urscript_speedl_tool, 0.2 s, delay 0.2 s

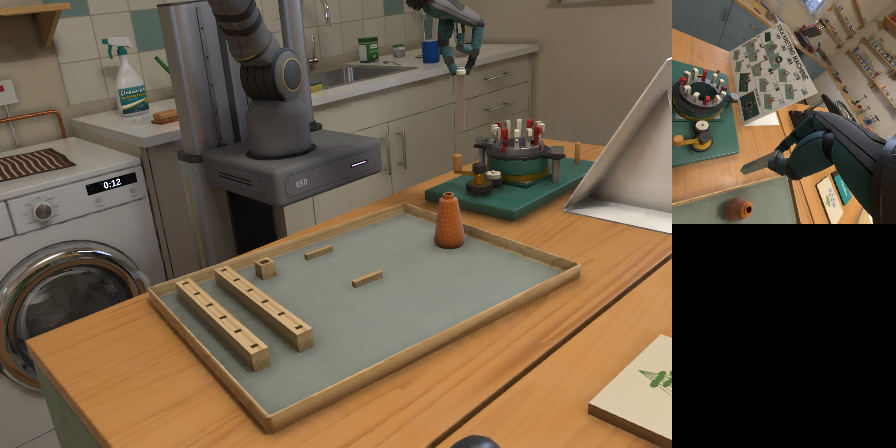R 185 135 975, -1 100 2, 98 2 -17, 2, tips 13 28 104, 13 47 105, 6 38 53. Base. Camera 1264, -3 36 93, 100 9 0

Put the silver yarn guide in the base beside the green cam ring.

speedl(in_tool([0.213, 0.100, 0.007, 0.00, 0.02, 0.47]), a=5)
rq_move(255)
set_thumb([0.000, 0.000, 0.000])
set_index([0.000, 0.000, 0.000])
set_middle([0.000, 0.000, 0.000])
set_base([0.000, 0.000, 0.00])
